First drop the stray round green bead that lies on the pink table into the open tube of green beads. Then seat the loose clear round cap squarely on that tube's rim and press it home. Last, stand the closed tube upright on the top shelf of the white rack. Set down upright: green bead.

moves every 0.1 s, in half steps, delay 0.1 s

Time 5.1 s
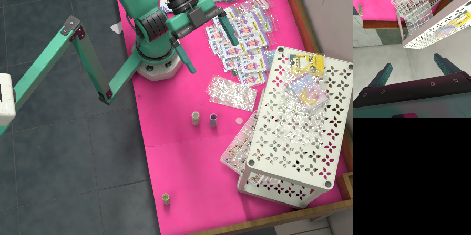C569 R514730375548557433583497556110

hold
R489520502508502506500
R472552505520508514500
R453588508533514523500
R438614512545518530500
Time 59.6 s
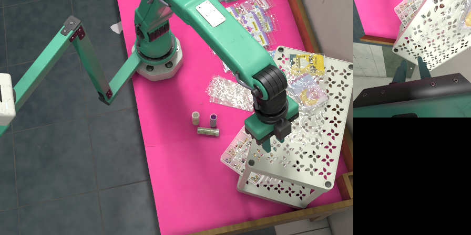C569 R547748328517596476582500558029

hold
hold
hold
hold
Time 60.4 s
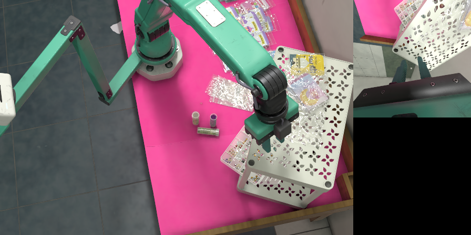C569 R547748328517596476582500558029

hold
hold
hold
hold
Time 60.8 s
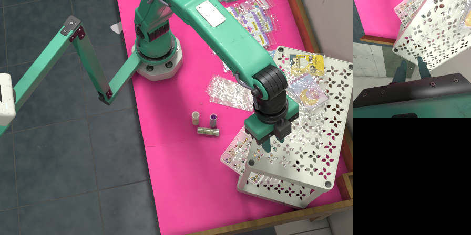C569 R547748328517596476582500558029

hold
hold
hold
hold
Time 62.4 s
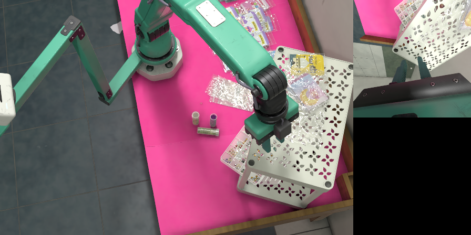C569 R547748328517596476582500558029

hold
hold
hold
hold
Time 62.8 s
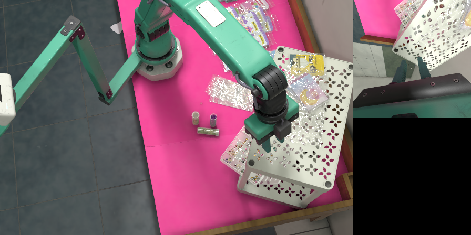C569 R547748328517596476582500558029

hold
hold
hold
hold
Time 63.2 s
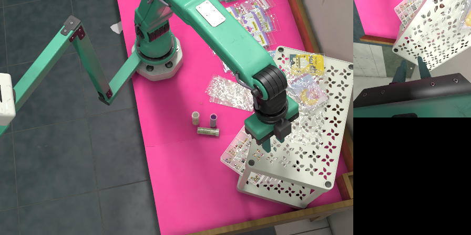C569 R547748328517596476582500558029

hold
hold
hold
hold
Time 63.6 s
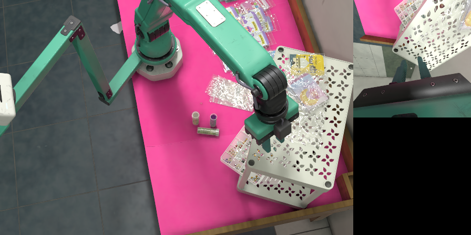C569 R547748328517596476582500558029

hold
hold
hold
hold
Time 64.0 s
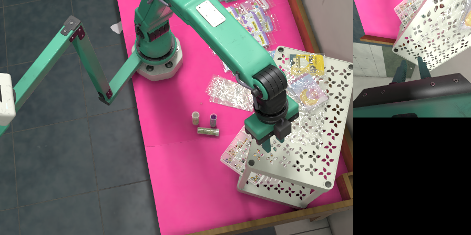C569 R547748328517596476582500558029

hold
hold
hold
hold
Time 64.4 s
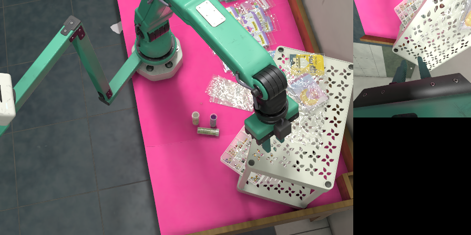C569 R547748328517596476582500558029

hold
hold
hold
hold
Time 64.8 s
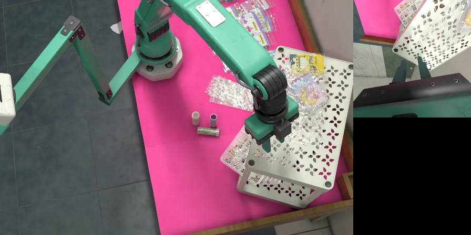C569 R547748328517596476582500558029

hold
hold
hold
hold
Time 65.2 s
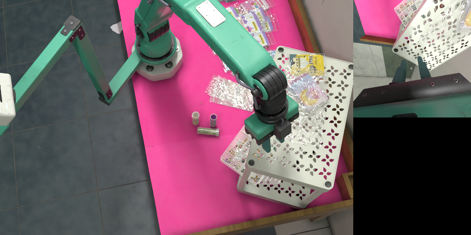C569 R547748328517596476582500558029

hold
hold
hold
hold
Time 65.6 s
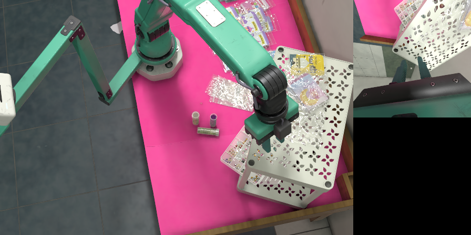C569 R547748328517596476582500558029

hold
hold
hold
hold
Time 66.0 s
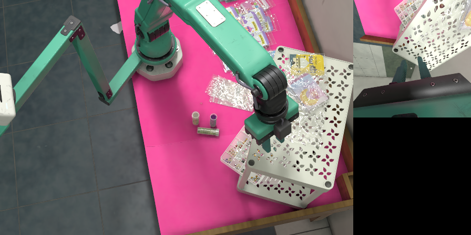C569 R547748328517596476582500558029

hold
hold
hold
hold
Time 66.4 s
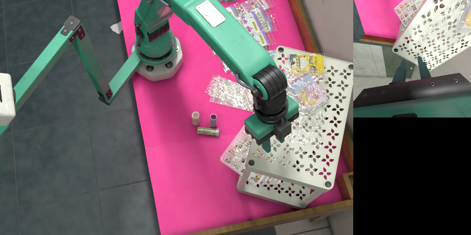C569 R547748328517596476582500558029

hold
hold
hold
hold
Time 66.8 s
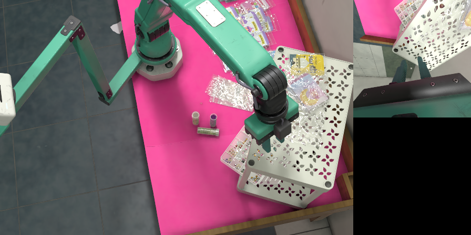C569 R547748328517596476582500558029

hold
hold
hold
hold
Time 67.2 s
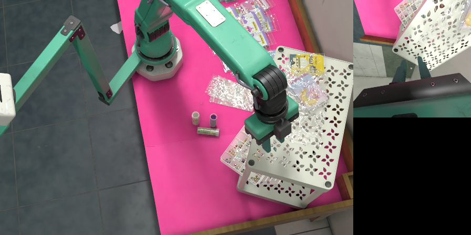C569 R547748328517596476582500558029

hold
hold
hold
hold
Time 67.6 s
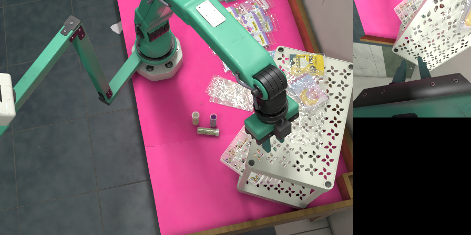C569 R547748328517596476582500558029

hold
hold
hold
hold
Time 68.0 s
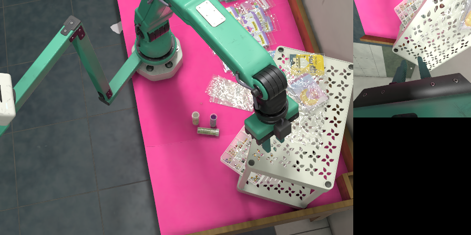C569 R547748328517596476582500558029

hold
hold
hold
hold
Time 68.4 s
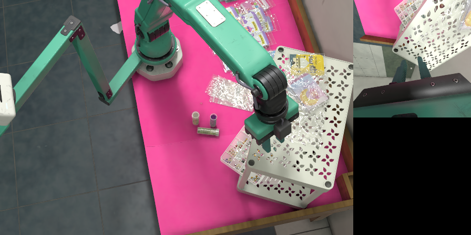C569 R547748328517596476582500558029

hold
hold
hold
hold
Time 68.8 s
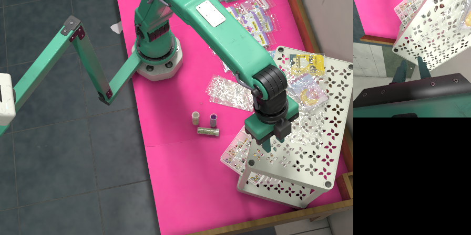C569 R547748328517596476582500558029

hold
hold
hold
hold
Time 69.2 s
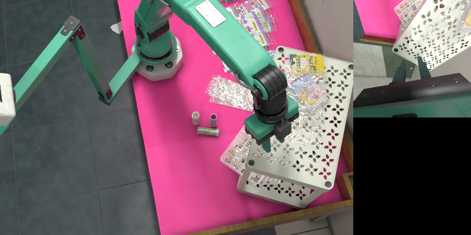C569 R547748328517596476582500558029

hold
hold
hold
hold
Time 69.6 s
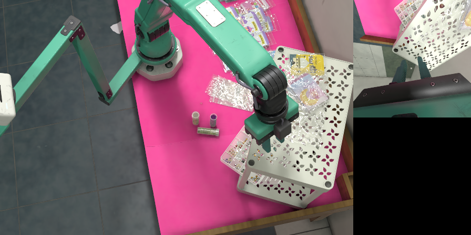C569 R547748328517596476582500558029

hold
hold
hold
hold
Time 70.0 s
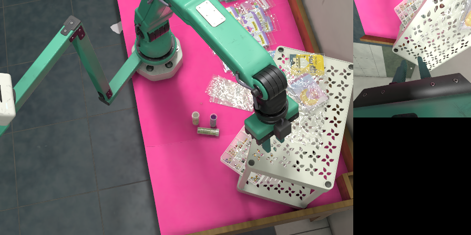C569 R547748328517596476582500558029

hold
hold
hold
hold
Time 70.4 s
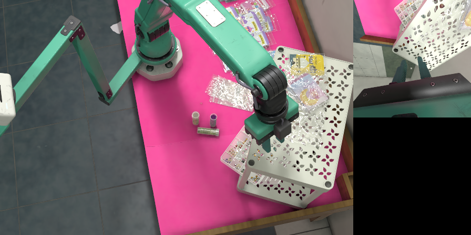C569 R547748328517596476582500558029

hold
hold
hold
hold
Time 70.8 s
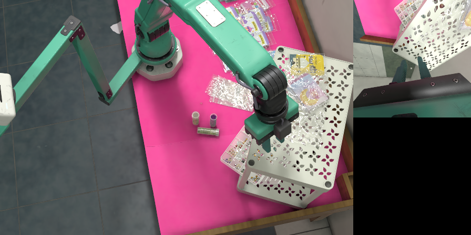C569 R547748328517596476582500558029

hold
hold
hold
hold
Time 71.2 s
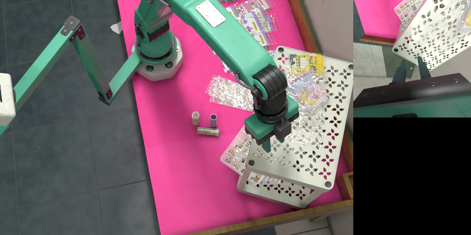C569 R547748328517596476582500558029

hold
hold
hold
hold
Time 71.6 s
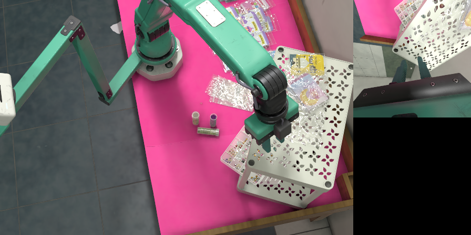C569 R547748328517596476582500558029

hold
hold
hold
hold
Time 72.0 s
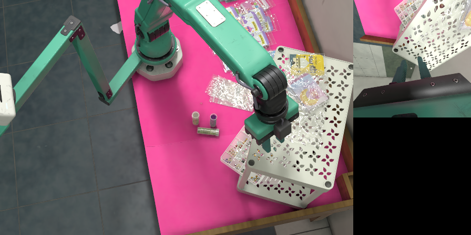C569 R547748328517596476582500558029

hold
hold
hold
hold
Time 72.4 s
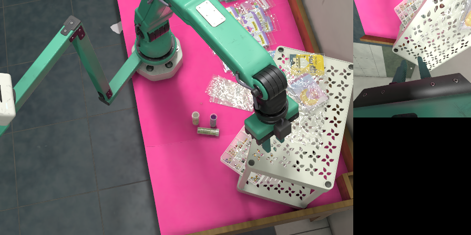C569 R547748328517596476582500558029

hold
hold
hold
hold
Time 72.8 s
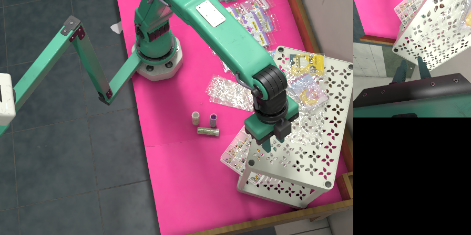C569 R547748328517596476582500558029

hold
hold
hold
hold
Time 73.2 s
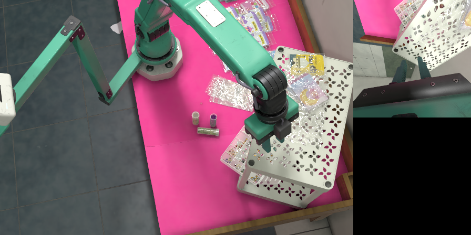C569 R547748328517596476582500558029

hold
hold
hold
hold
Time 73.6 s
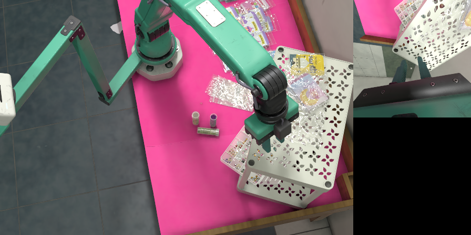C569 R547748328517596476582500558029

hold
hold
hold
hold
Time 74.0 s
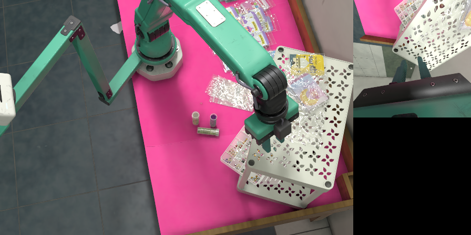C569 R547748328517596476582500558029

hold
hold
hold
hold
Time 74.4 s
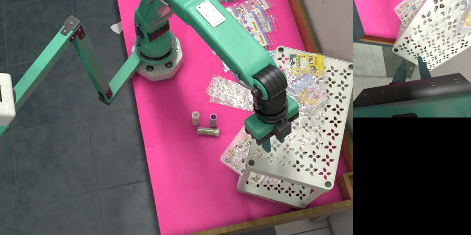C569 R547748328517596476582500558029

hold
hold
hold
hold
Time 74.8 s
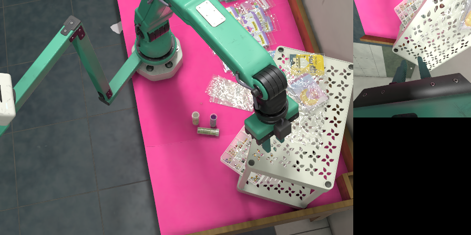C569 R547748328517596476582500558029

hold
hold
hold
hold
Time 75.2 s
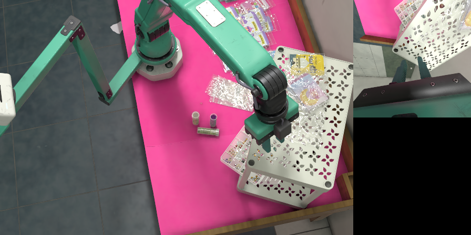C569 R547748328517596476582500558029

hold
hold
hold
hold
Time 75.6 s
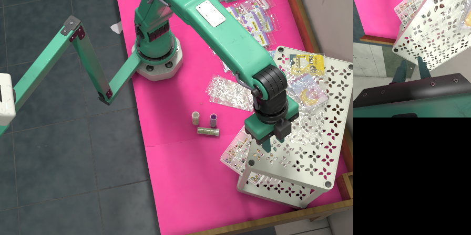C569 R547748328517596476582500558029

hold
hold
hold
hold
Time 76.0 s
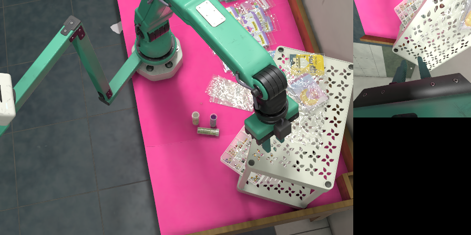C569 R547748328517596476582500558029

hold
hold
hold
hold
